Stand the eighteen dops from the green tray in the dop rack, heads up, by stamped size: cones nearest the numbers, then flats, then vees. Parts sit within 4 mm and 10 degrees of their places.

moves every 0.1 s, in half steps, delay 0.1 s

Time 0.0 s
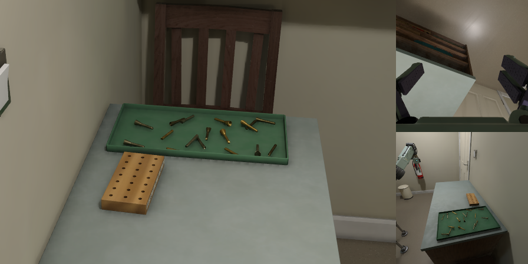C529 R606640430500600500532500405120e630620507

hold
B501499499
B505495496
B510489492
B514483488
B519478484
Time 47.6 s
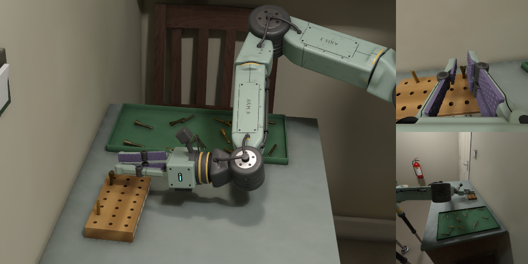C529 R472672537402515517518508598021e547623607

R502480500474506488497
R502488500468508493500e507512517
R504492501465508496500e507518517
R507492505463510496500
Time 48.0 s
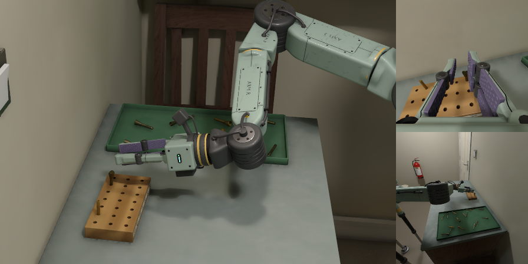C529 R472668537405525517523525594020e549625611

R507496507465510496500
R507496507465510496500
R509496507465512494500
R511496508465512494500
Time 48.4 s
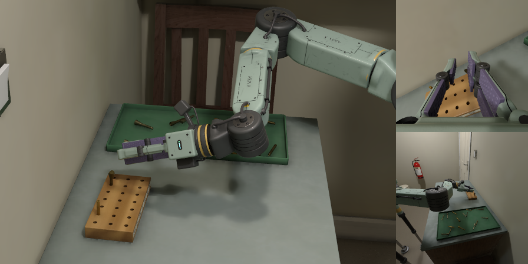C529 R474667538407533516531548582020e551632616

R514498510467512495500
R514500512467514495500
R516500512466514493500
R518500511466516493500
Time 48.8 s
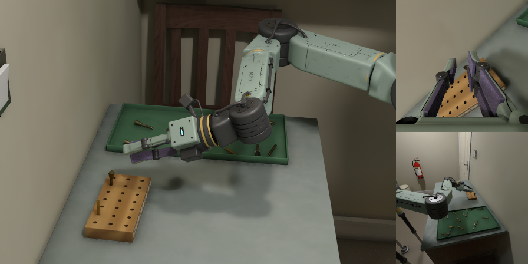C529 R477666540410541515541566563020e554639619

R518502511468516493500e507528507
R518504511468516493500e510528511
R519502515468518493500e512532512
R521500515468520493500e510534509
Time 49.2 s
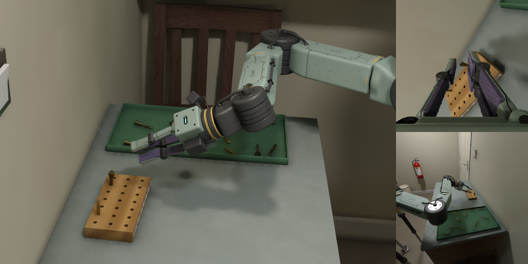C529 R481667543414549515551576540020e556646622

R523502515468520493500e509534507
R523502515468520493500
R521500517470520491500
R521500517470520491500
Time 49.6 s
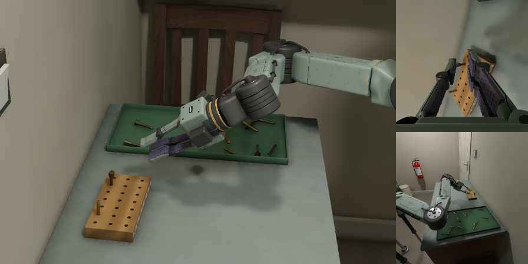C529 R486667546419558514559580513020e558653623

R521502515472522492500
R523502516472522492500
R527500518472522490500e511510508
R528502520472524490500e511480520
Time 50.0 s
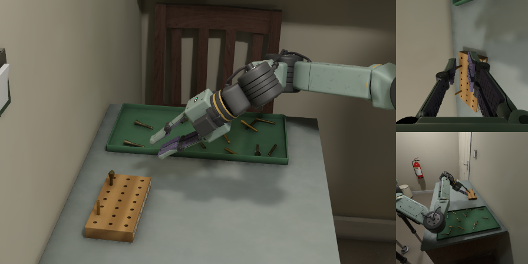C529 R491667550426566513564575486020e560659624

R528502520472526490500e514462526
R527502518474526490500e514460526
R527500518476524490500e516456526
R529502516476524490500e518456525
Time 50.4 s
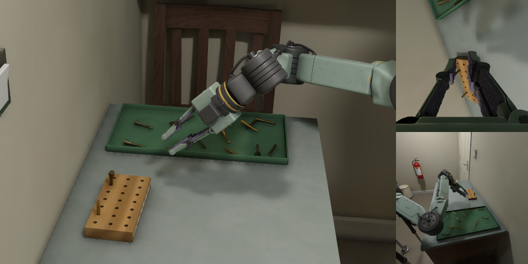C529 R497668554433573512564566460020e564651629

R527498518474528490500e520452525
R528498520476528490500e525450526
R528500520478526489500e527450526
R528500520478528489500
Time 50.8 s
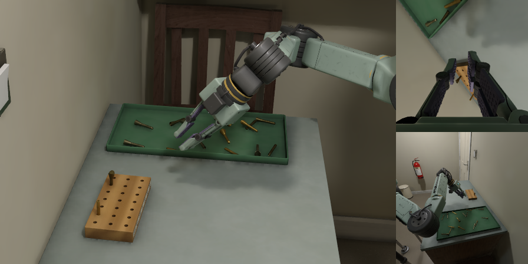C529 R503667558440579511557552436020e569640635

R530502519478530489500
R530502519478530489500
R532502521480530489500
R530502521480530491500
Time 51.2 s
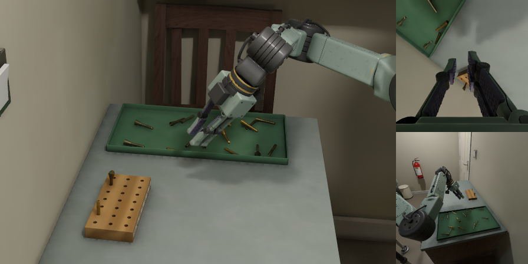C529 R510668562449585510544536417020e572644637

R528502522482530491500
R528500520482530489500e545406529
R527500518484532488500e548392533
R530498519484534488500e532458519
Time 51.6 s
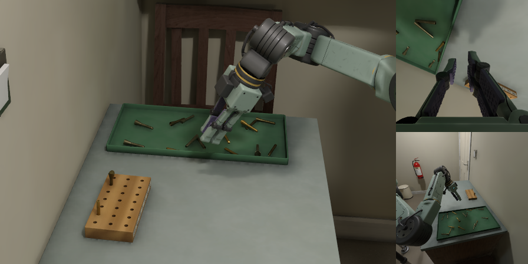C529 R516668567457590509525522406020e579632642

R527502518482532489500e527488514
R528500520484532490500e530470511
R532498519486534490500e528478512
R527500516486534490500e520494509
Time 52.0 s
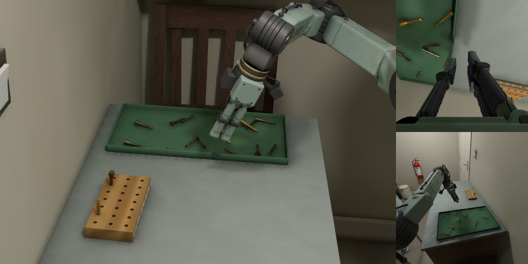C529 R523668571466594507502508400020e585629645

R521502515488532490500
R521500517488534490500
R523500518488534490500e519498507
R523502518490534489500e530472509
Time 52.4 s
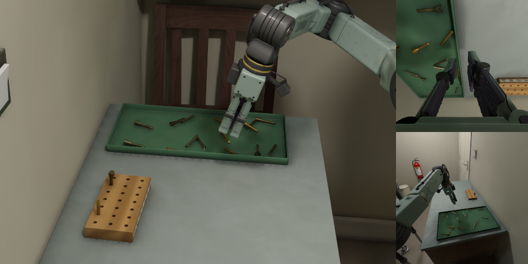C529 R528668574474596505477499403020e589629646

R523502518490536489500e532464507
R523500516490536491500e525478506
R520502513492532491500
R511502508495520495500
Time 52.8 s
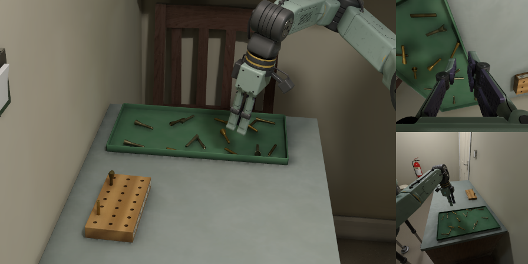C529 R533668578482598504452495412020e595624648

hold
hold
hold
R509502505497514494500
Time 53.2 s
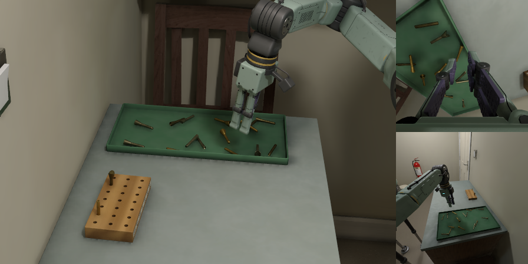C529 R534668578484599504447495415020e595625648

R518504509495530493500
R520504511494536491500
R518506511496536490500
R514506512497536492500
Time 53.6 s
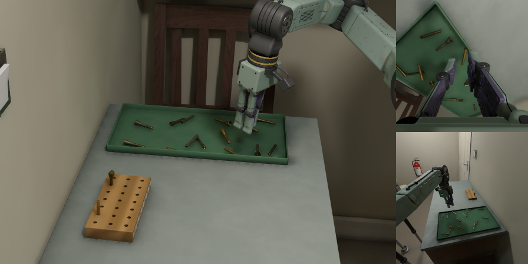C529 R537669580490599503431495428020e597624649

R514508512497536492500e515490504
R514508510497536492500e514488502
R514510510497536492500
R513512508497538494500
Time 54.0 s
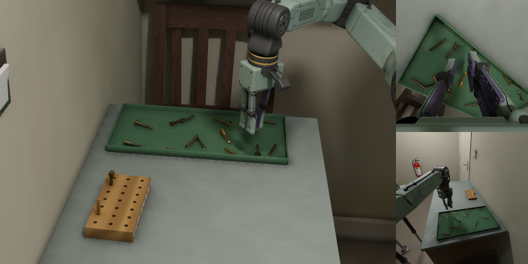C529 R540671582497600502413498450020e601623649

R511512506499536496500
R511512502500538498500
R509514503500538498500
R507516503500536500500
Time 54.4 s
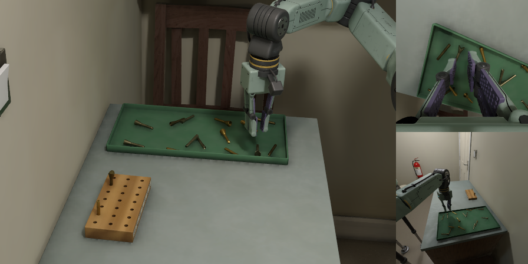C529 R543674584500600502403500476020e603622650

R502518502500536502500
R502522500500536500500e506494501
R500526500500532500500e502496502
R498532500500520500500e498506502
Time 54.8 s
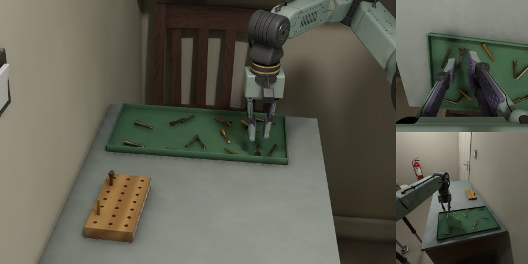C529 R543678584500600502400500503020e604621650

R498534498
R498524498
hold
hold
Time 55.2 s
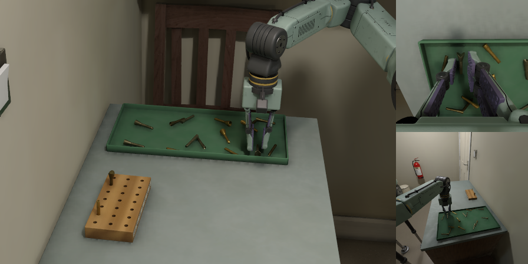C529 R543684584501600502400500509020e603623650

hold
hold
hold
R500500502
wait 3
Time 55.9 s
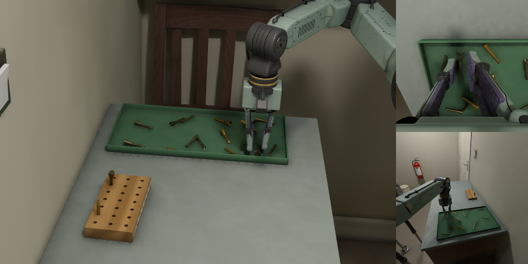C529 R543684584500600502400500509020e603623650

R500512502
R503524504500500502500
R502524502
R502514500
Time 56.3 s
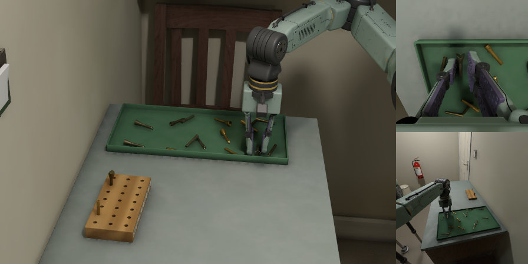C529 R543687584499600502400499509020e604625651

R500506500
hold
R500502500
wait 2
R502504498
R503504495
hold
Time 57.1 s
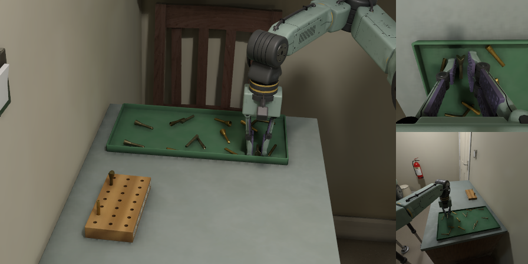C529 R543688584499600502400499509020e604625651

R503504495
hold
hold
R501504496498498498490
R501504496498498498490
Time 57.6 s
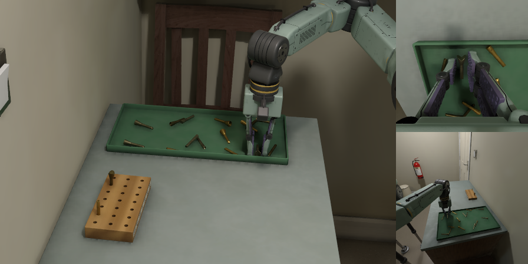C529 R543688584499600502400499509020e604625651

R501504496500500500490
R502504498500500500492
R502502500500500498494
R500502500500500498494
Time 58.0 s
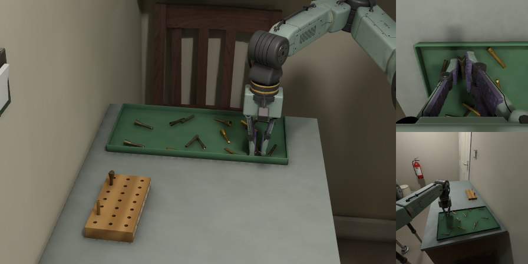C529 R543688584499600501400499509011e604626651

R500502500500500500494
hold
hold
hold
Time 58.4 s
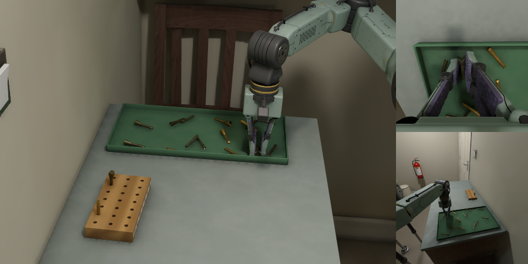C529 R543688584499600501400499509011e604626651

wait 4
R498476500
R498452500500496500500
R498450500502484500500
R500464498502474498500
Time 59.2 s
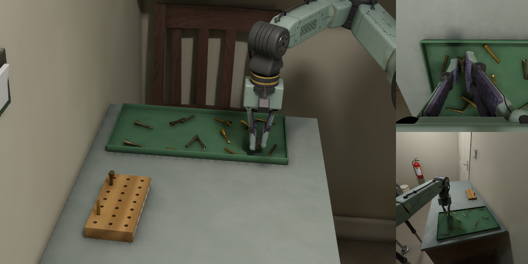C529 R543681584499600502400499504011e604623650

R500474498500466498500e498492498
R498478500500462500500e500496498
R498480500500462500500e496500499
R495482497500464498500e489504498
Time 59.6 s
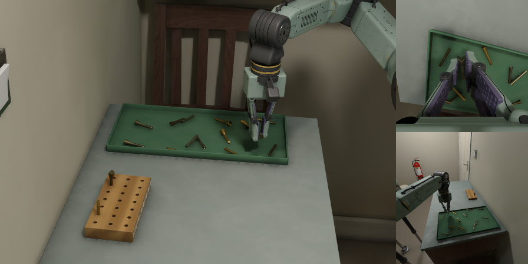C529 R543675584499600502403500478011e603622650

R493484495500462500500e489504498
R491488497500462500500e492506499
R491486497498464502500
R491488495499464504500
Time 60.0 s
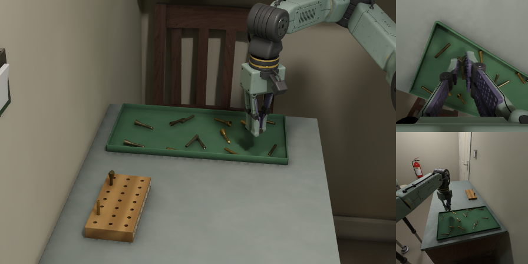C529 R541672583499600501413499451011e601623650

R489488494499464506500
R487488494499462508500
R487492492499462508500
R484494490499464508500
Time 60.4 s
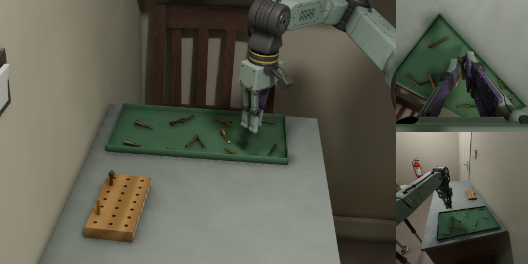C529 R539670581493600499430494429011e600626650

R484494488499464508500
R484494490499464508500e494510499
R482494491500464510500e494510499
R482494491500466510500e494512499
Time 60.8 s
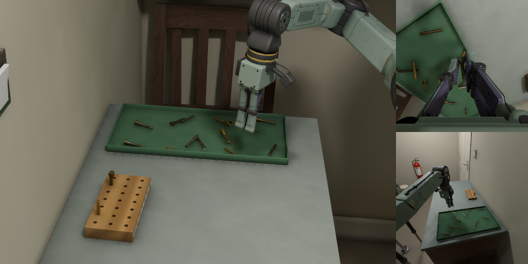C529 R535668579487599496452490413011e598629650

R489498494501480506500
hold
hold
R502500500500500500500
R500500498500496500500
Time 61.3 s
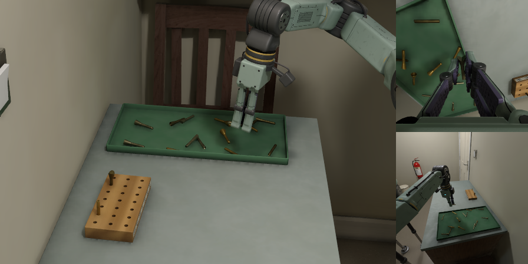C529 R534668578485599495460490409011e597630649

R491500495501484504500
R483498493502472510500
R480498491502466512500
R480498491502464512500
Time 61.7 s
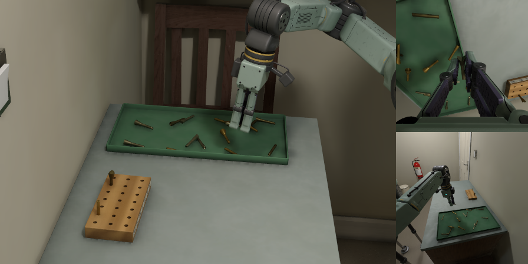C529 R531668577482598494475489404011e596633649

R478500489504466512500
R474500488504464513500
R471500486504464513500e491508497
R473498486504466513500
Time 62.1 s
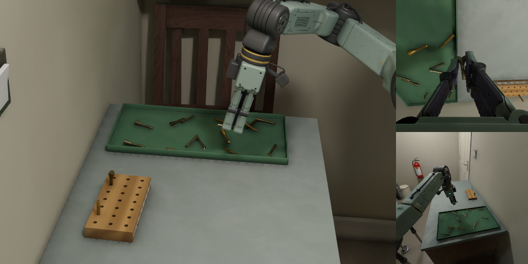C529 R526668575475596490502491400011e594636649

R476500488507466515500
R476502488507466515500
R474502488507466515500
R473500486507466515500
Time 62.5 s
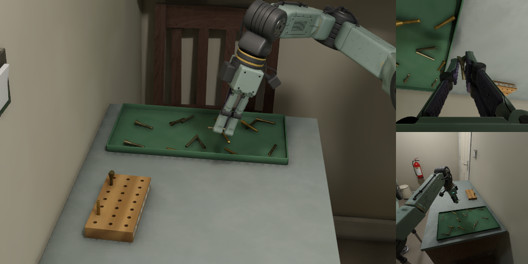C529 R521668572468594488528497404011e592638648

R473500486507468515500
R474498488509468517500e496508499
R474500488509468517500e498502498
R474500488509468517500e495508497
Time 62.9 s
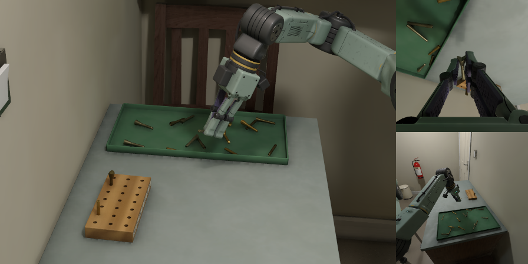C529 R515668569461591484551507414011e591640647

R473502486509468519500e495512497
R471502484511468518500
R471498486511470518500
R473496486511470518500
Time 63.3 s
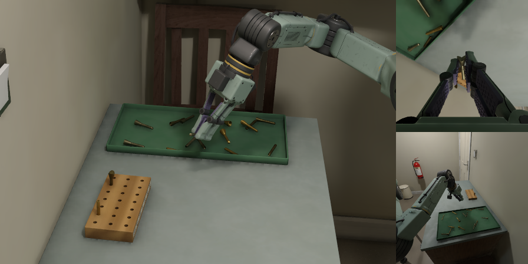C529 R508668566454587481568521430011e589642647

R473498486513470520500
R471500486513472520500
R471500484513470520500
R471498484513472520500
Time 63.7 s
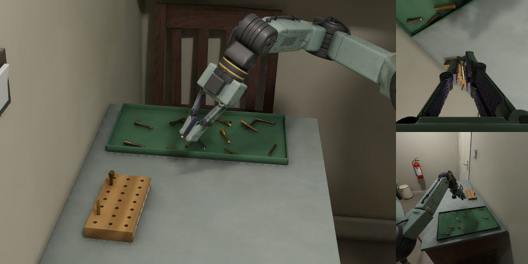C529 R502668563446581478578537449011e587644646

R471498484515472520500e493498497
R471500484515472520500
R473500486515474520500
R476500488515474520500
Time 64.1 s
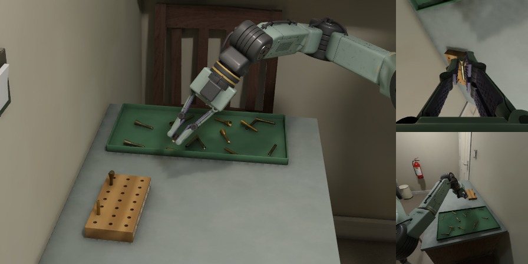C529 R496668560440576475579553471011e586644645

R476498488518474521500
R474498488518474521500
R474498488518476521500
R474498488518476521500
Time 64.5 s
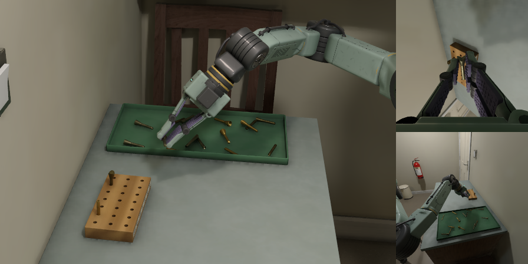C529 R490668557434570472574567494011e585645644

R473498486520476523500
R473498486520476523500
R476498488520478523500e496490499
R478496489520480521500e496490499
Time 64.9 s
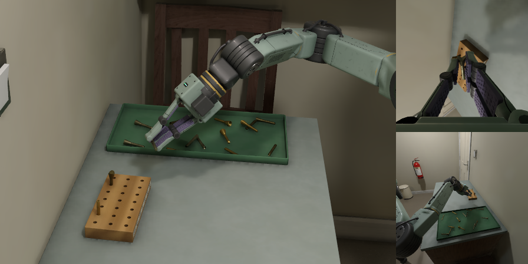C529 R484667554428562470560578518011e583644644

R478498489522480523500e493494497
R478500489522478523500
R478502489522478523500
R478496491522480523500
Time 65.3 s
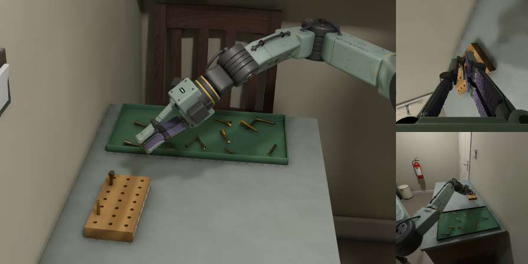C529 R480667552423555467542582539011e582643643

R480498491522482523500
R482500491524484522500
R482500491524484522500
R482498491524484522500
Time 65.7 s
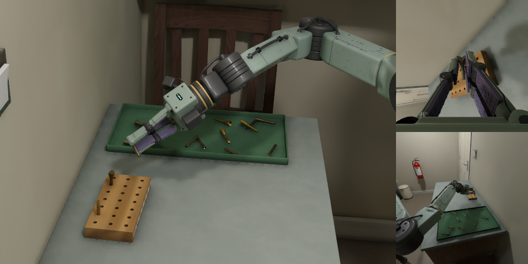C529 R475667550419548466522578558011e580642642

R482500491524484522500
R487500492524484524500
R487500492526484524500
R487500494526486522500
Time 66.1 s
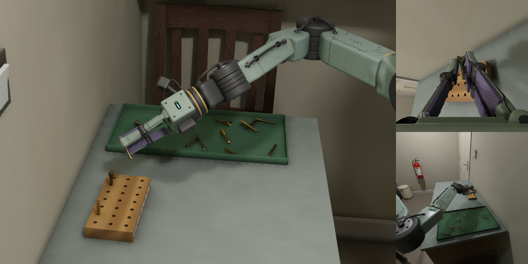C529 R472667548416540464501568573011e579641642

R487498494526488522500
R487500494526488522500
R489502496528488524500
R491506497528488524500
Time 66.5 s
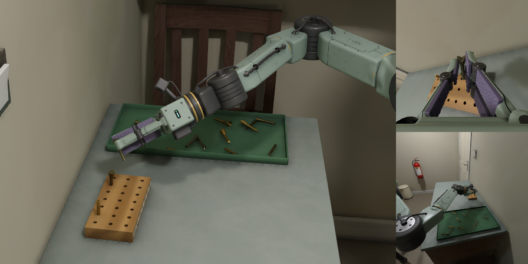C529 R469667547413533463483551585011e577641641

R493508497528488522500
R493508495526490522500
R495508497528490522500
R495510497528492522500
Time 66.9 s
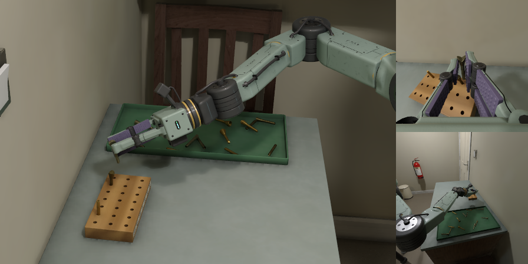C529 R467668546411526462469528591011e577643640

R498518498520494525500
R500528498512496526500
R500534502505498519500
R502530502500498510500
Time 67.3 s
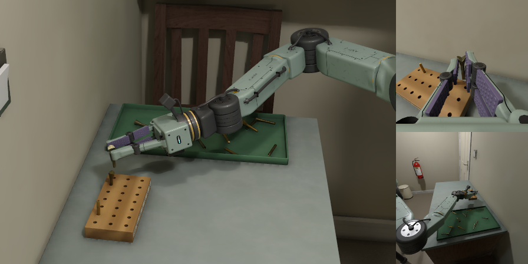C529 R467673545409516461462509592011e579656640

R502518502
R500508500498500502500
hold
hold
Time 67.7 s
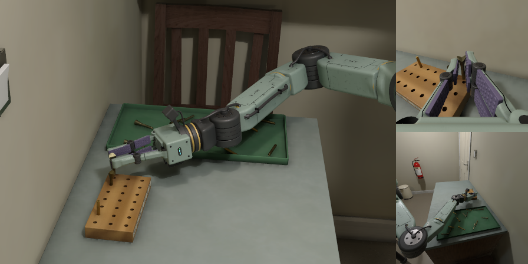C529 R467676546409512461462509592011e581662639

R502504500
R502508498
R500508498
hold
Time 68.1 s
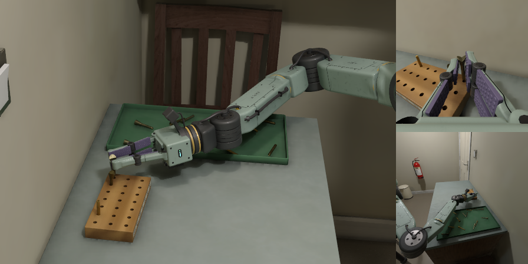C529 R467677546409512461462509592011e581663639

hold
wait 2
R498502502
hold
hold
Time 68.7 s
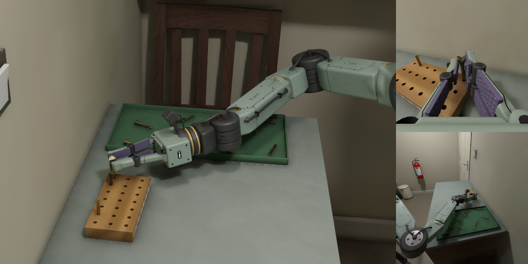C529 R467678546409512461462509592011e581663639

hold
R500502500
R502504500
R502506500
R500506500
R500504500
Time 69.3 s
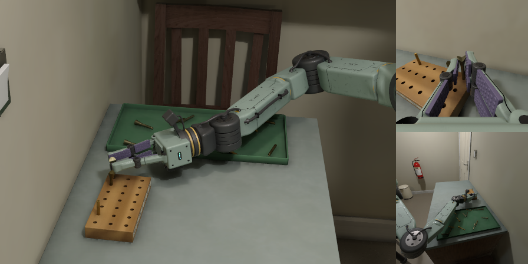C529 R467679546409512461462509592011e581664639

R500502500
hold
hold
R498504500
R498508500
